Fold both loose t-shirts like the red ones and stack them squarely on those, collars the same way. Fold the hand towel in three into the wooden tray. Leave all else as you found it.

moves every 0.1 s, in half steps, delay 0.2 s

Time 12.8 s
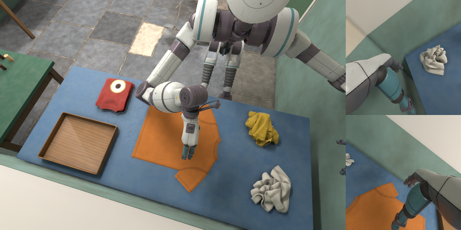C567 R514700302500600499481499402119t521487652i530630654m506630655e455724381 L688705284499600500519500598119t521513652i530370654m506370654e738713394

hold
B499499500
B496495499
B491489498
B486482497
B482477496
B478473494
B475469494
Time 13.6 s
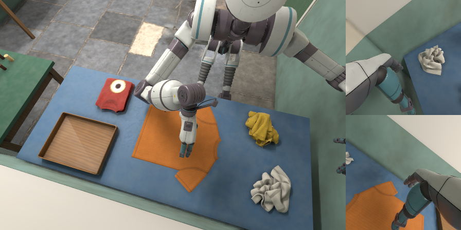C567 R509700307499600500480500402119t521487652i530630654m506630655e449724388 L683705288499600500520500598119t521513652i530370654m506370654e732713399

B473466493
B471463493
B469462492
B469461493
B469462493
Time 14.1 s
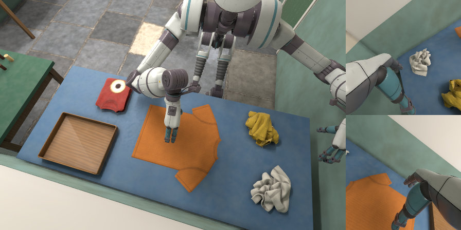C567 R491700326500600500478499402119t521487652i530630654m506630655e433724409 L665705303499600500522500597119t521513652i530370654m506370654e716713413

B470463493
B472465493
B475468494
B477472495
B481476495
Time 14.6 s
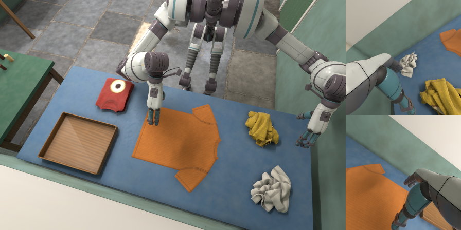C567 R472699347500600499476499403119t521487652i530630654m506630655e417724431 L645704320499600500525500597119t521513652i530370654m506370654e700713428

B485481496
B489487497
B494493499
hold
hold
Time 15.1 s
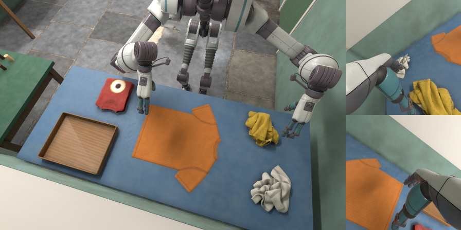C567 R462700359500600499474499403119t521487652i530630654m506630655e409724442 L634704329500600500526501597119t521513652i530370654m506370654e692713435

hold
hold
hold
hold
hold
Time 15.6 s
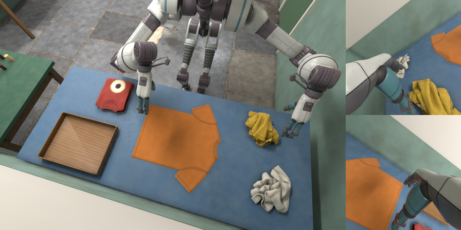C567 R462700358500600500474499403119t521487652i530630654m506630655e409724442 L635705329499600500526500597119t521513652i530370654m506370654e692713435

hold
Re490490504
Re468466513
Re451446520
Re445436524
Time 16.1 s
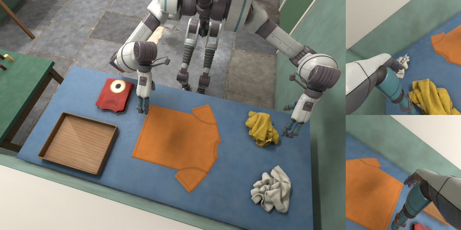C567 R462700358499600500474499403119t521487652i530630654m506630655e406722443 L635705329499600500526500597119t521513652i530370654m506370654e692713435

Re449434524
R500498500e451434524
Re457434523
Re459432523
Re463430523
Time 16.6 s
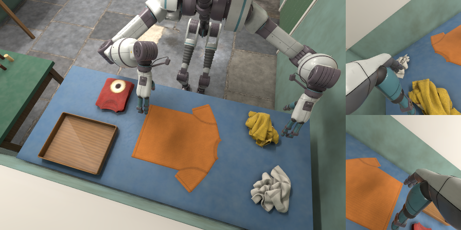C567 R462700359499600500474499403119t521487652i530630654m506630655e394705448 L635705329499600500526500597119t521513652i530370654m506370654e692713435

Re467430523
Re473442521
hold
hold
hold
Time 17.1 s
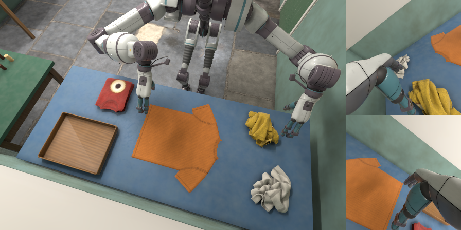C567 R462699359499600500474499403119t521487652i530630654m506630655e387690453 L635705329499600500526500597119t521513652i530370654m506370654e692713435

hold
hold
R494504488 L478502489
R489510476t500504501i500497501m500499500 L455506478t500496501i500503501m500501500
R485514467t500501500i500499500 L439508470t500499500i500501500
R485516465t500504501i500496501m500495500e502498494 L435510468t500496501i500504501m500505500
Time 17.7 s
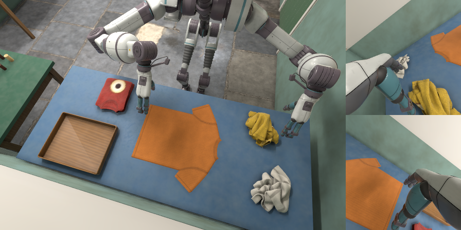C567 R462700357500600500474499403119t521487652i530630654m506630655e388691452 L632705328499600500526500597119t521513652i530370654m506370654e691712432

R485514463t500505501i500499500m500498500 L433508468t500495501i500501500m500502500
R485512463t500504501i500497501 L429508468t500496501i500502500
R485510459i500497500m500498500 L427506466i500503500m500502500
R483514459t500502500m500499500 L423510463t500498501i500502501m500501500
R481516457t500509502i500495501m500496500 L421510463t500491502i500506502m500504501
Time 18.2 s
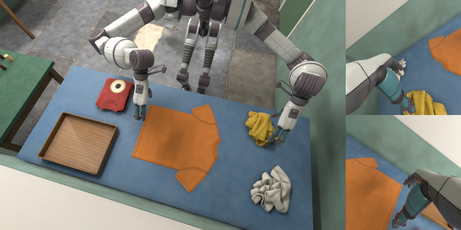C567 R458703348500600500474500403113t522493653i530625655m506627655e389692450 L615707320500600500526500597113t522507653i530375654m506373654e681715418

R481516457t500502500i500499500m500498500 L419510463t500498500i500504500m500502500
R481516457t500502500i500496500m500495500 L417510461t500499499i500503499m500505500
R481516457498502500500t500500499m500495500 L417510461t500502498
R481518457i500497499m500495500 L417512459t500499499i500502499m500505500
R483518457t500502500i500496500m500495500e510500486 L417512459t500496500i500505500m500505500
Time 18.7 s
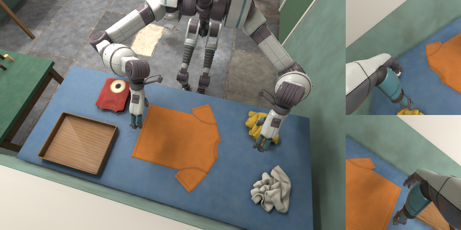C567 R454707337500600500474500403104t522497654i530620655m506622654e392693446 L595709310499600501526500597104t522504654i530380655m506378655e665719403

R483520457t500503500i500496500m500495500 L415514457t499495500i500505500m500505500
R481520459t500503500i500495500m500495500 L417514457498502498500t499495500i500505500m500505500
R483524463t500503500m500495500 L417516457t500496500i500504500m500505500
R485524465500500500500t499503500i500496500m500495500 L419516455t500496501i500504501m500502500
R487526468i500496500m500495500 L423520455t500499500i500502500
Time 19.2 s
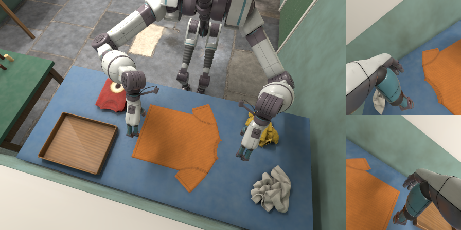C567 R449712326500600500474500404093t522501654i530613655m506615654e395695443 L574713299500600501527499596092t521498653i530386654m506385655e647721391

R487528470t500504499i500495500m500495500 L426524453t500497500i500505500m500503500
R487532472t500507499i500495500m500495500 L428530454i500503500m500505500
R487536472t500503500m500498500 L428532454t500496500i500505500m500506500
R487538474t500511501i500490500m500494500 L432538454t500497500i500505500m500505500
R489540476t500502500i500497500m500498500e504510498 L434542452t500495500m500505500
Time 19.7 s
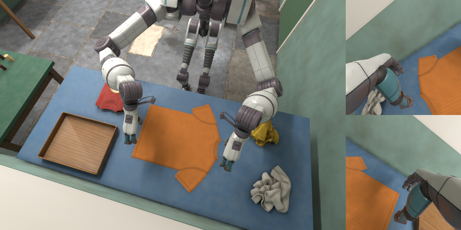C567 R445719318500600501474501404079t521507653i530607655m506607654e398698440 L554718288500600501527499596083t521494653i530392655m506390655e629721383

R489542480t500503500i500496500m500495500 L438544452t500493500i500505500m500505500
R491542480t500502499i500497500m500495500 L438546454t500495500i500505500m500505500
R491544480t500504500i500495500 L440544454t500494500i500505500m500505500
R491544480t500505500i500495500m500495500 L441546456i500505500m500505500
R491542482t500505500i500496500m500495500 L445546458i500505500m500505500
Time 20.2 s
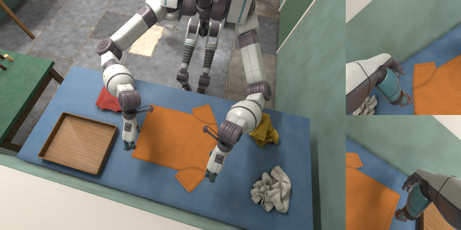C567 R443730312500600501474501403067t521513653i530600655m506601655e400701439 L537729276500600501527499596068t521487654i530399655m506398655e612721378

R493540482t500504500i500495500m500495500 L447542458t500496500i500505500m500505500
R493538482t500504500m500495500 L449540460i500505500m500505500
R493534482t500504500i500495500m500495500 L449540462t500495500i500505500m500505500
R491532484t500504500m500496500e506506496 L453536464t500496500i500504500m500505500
R492528486t500504500 L459530467t500496500
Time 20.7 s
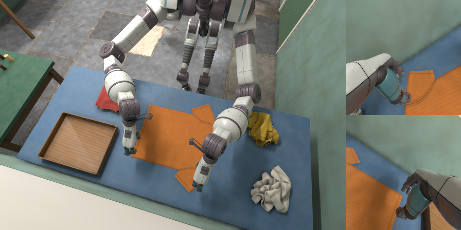C567 R441740307500600501474501404054t522519653i529593655m506594655e402705437 L523740265501600501527499596055t521481654i530407655m506405655e597719375

R494516492t500504500 L475518481t500495500
Ri500498500m500499500 Lt500499500i500501500
Rt500506499i500495499m500497499 L502500498t500495499i500504499m500503499
Rt500502500i501500500m499500500 Lt500498500i501500500m500501500
Ri500502500 Li500499500
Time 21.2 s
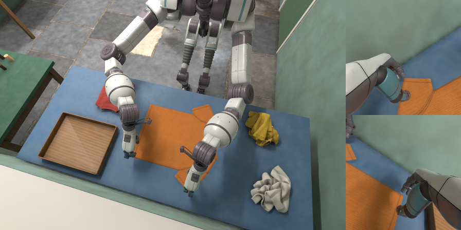C567 R439745305500600500474500404045t522525653i529589655m506590654e403706437 L516745260500600501527499596046t522476654i529410655m506409655e590718374

R500502500
Li500499500
R500504498 L502504500
R500512498498500500500 L502512500
R502520496 L500520500e506506504
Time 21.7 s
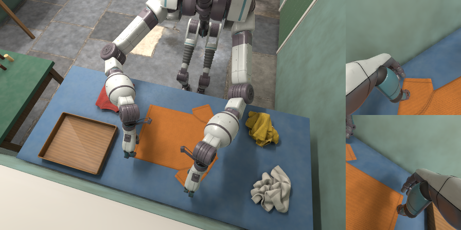C567 R439745305500600500474500404043t522526653i529590654m505590654e403706437 L516745260500600500527500596043t522474654i530410654m506411655e590718374

R500526496m501500500 L498526500498500500500e506508504
R500526494498500500500 L498528500
R500526496 L498528500
R502526496498500502500 L498528502
R500526496498500502500 L500526500
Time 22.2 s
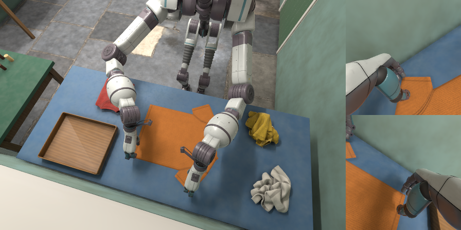C567 R439750304500600499474499404043t522526653i529590654m506590654e404709437 L516750260500600499527501596043t522474654i530410654m506411655e590720375

R502526496 L500524500498500502500
R500524496498500500500 L500522500
R500516498 L500518500
hold
hold
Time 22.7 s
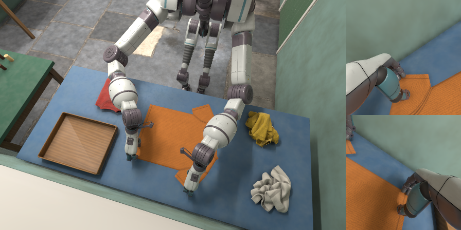C567 R440756303499600498474497404044t522526653i529590654m506590654e405712438 L516756260499600498526502596043t522474654i530410654m506411655e590723377

R500504498
L500504500
R500504498 L500506500
R500508500 L500508500
L500510500t500500499
hold
R498508498t500499500
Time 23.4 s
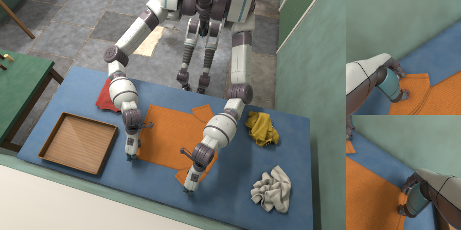C567 R440756303499600497474497404043t521526653i529590654m506590654e405712438 L516756260499600499526502596043t521474653i530410654m506411655e590723377

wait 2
Lt500500501m499499500
R500508500t500503500i500497500m500497500 L500508500t500498501i500503500m500504500
R500508502t500504500i500498500m500499500 L500508502t500497501i500504500
R502508504t501513498i500492499m500496499 L502510504t500496500i500504500m500505500
R500508504t502522495i500487497m500493498 L502510504t500495500i500504500m500504500
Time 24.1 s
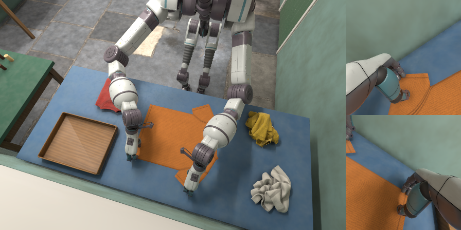C567 R440757303499600498474497404042t522527653i529589654m506589654e405712438 L516757260499600498527502596041t521473653i530411654m506412655e590723377

R500508504t502524494i500485497m500491498 L502508504t500495500i500504500m500505500
R500506504t501518495i500488497m500492498 L502508504i500504500
R502502506t500510497i500492498m500494499 L502508506t500496500i500504500m500505500
R502502506t500506499i500494499m500495500 L502508506t500495500i500504500m500504500
R502502504t500505499i500495499m500496500 L502508506t500496500i500504500m500505500
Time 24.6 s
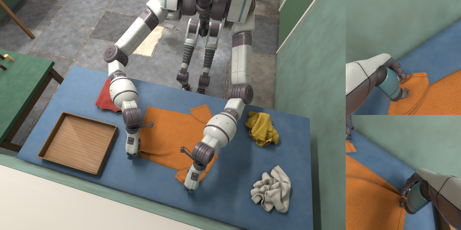C567 R440757304499600497474497404004t523552648i529573651m506579652e404712439 L516757261499600499526502596029t521468653i530417654m506419655e592724377

R502502504t500506499i500494499m500496500 L502508504t500496500i500505500m500504500
R502502504t500508498i500492498m500496500 L502508504t500496500i500505500m500505500
R502502504i500491498m500496500 L502508506t500496500i500505500m500504500
R502502504t500509497i500490497m500496499 L502508506t500495500i500505500m500505500
R502502504t501510497i500489497m500496499 L502508504t500496500i500505500m500504500
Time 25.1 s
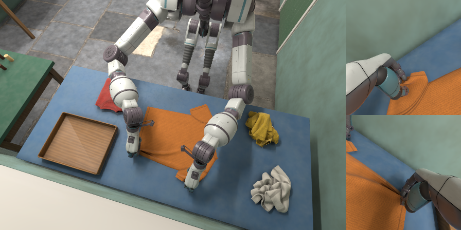C567 R440757306499600497474497404000t523554648i530572652m506573652e404713440 L516757263499600498526502596017t521462653i530424655m506425655e593725378

R502502504m500496499 L502508504t500496500i500505500m500505500
R502502506t501511496i500489496e494494504 L502508506t500495500i500505500m500505500
Rt500512496i499488496m500496499 Lt500495500i500505500m500506500
Rm500496499 L502508502t501495500i500505500m500506500
R498504500500500500500 Lt501495500i500506500m500506500
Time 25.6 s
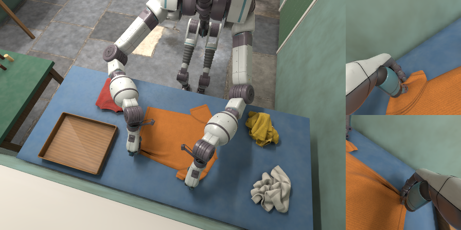C567 R441757307499600497474497404000t524554649i530571653m506570652e403712441 L517757264499600498527502596004t521456653i530431655m506432655e594726379

Rt501513495i500486495m500496499 Lt501494500i500506500
Rm500495499 Lt500497499m500501499
Lt501487496i499510496m500505497
Rt501514494 Lt502477492i499516494m500508496
Ri499486495 L502508500t504470489i499520492m501511496
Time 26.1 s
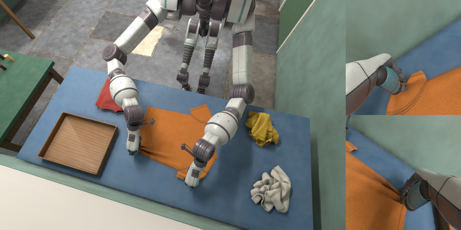C567 R441757307499600497474497404000t523554650i530570654m506569653e403712441 L517756264499600498527502596000t521455654i530435656m506437655e594726379

Lm501509496
hold
Rt501515494m500495498
Ri500486495
hold
Rt501516494
Ri500486495
hold
R500506498i499485494m501495498
Rt501516493
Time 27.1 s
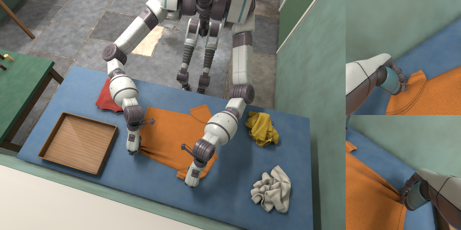C567 R441757307499600497474497404000t523554651i530569654m505567653e403712441 L517756264499600498527502596000t521454654i530437655m506440654e594726379

hold
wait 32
R498500500500500500500 L502496502
R498496500498500502500 L502484506498500500500
R498490502496500502500 L502472508496500502500
R500486502494500502500 L502466510494500502500
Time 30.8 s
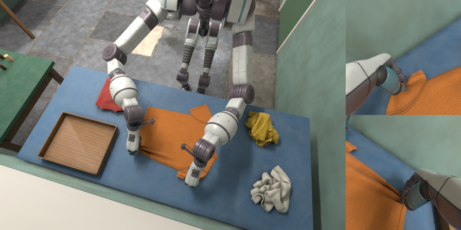C567 R441756307499600496474496404000t523553651i529569654m506567653e402712441 L517755265499600498526502596000t521454654i530437655m506440654e595726379

R500482502494500502500 L502462512494500502500
R502484502494500502500 L501464516494500500500
R502484502 L505466518494500502500e526500501
R502484502494500500500 L505470522494500502500
R500484502494500502500 L505470522494500502500
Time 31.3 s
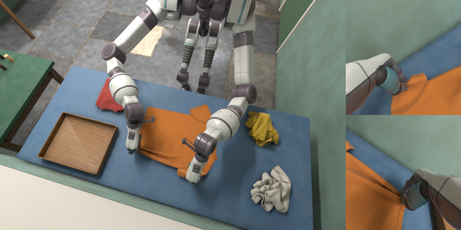C567 R441752308497600491474491404000t523553651i529569654m506567653e401712443 L517746268498600492526508596000t521454654i530437655m506440654e600727379

R500486504494500502500 L505472524496500502500
R500486504 L505472520496500502500
R500488502496500500500 L503478518496500502500
R500492500 L502486510
hold
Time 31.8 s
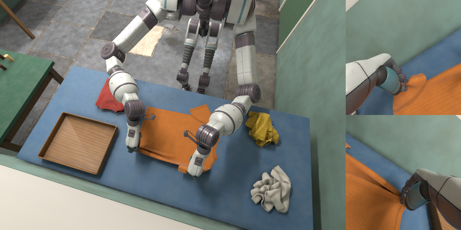C567 R441749308497599487474487404000t523553651i529569654m506567653e399711445 L519739273496599487526513596000t521454654i530437655m506440654e605729381

hold
hold
L500500500
hold
hold
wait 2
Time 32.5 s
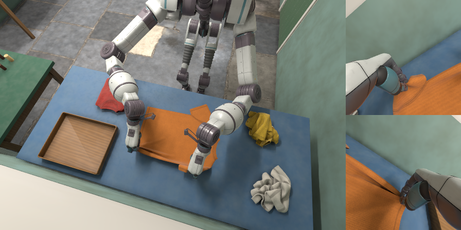C567 R441748308497599487474486404000t523553651i529569654m506567653e399711445 L519738274496599487526513596000t521454654i530437655m506440654e606729381

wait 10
Le516484493
Le535462485
Le545446479
Le545442479
Le543440481
L500500500e539436481
